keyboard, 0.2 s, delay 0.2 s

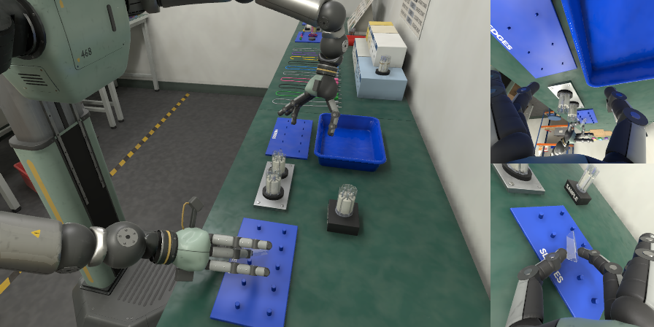R -23 519 418, 84 46 29, 53 -57 -63, 15, tips 0 -17 145, 23 99 133, 0 15 147, -23 95 135. L 190 462 845, -23 93 -30, 80 0 -60, 105, tips 0 62 145, 23 -102 129, 0 -61 147, -23 -102 129. Base. Camera 568, -2 58 81, 100 3 0

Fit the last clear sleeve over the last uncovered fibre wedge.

R> d2 r5 w2 k3 q1 j3 x15
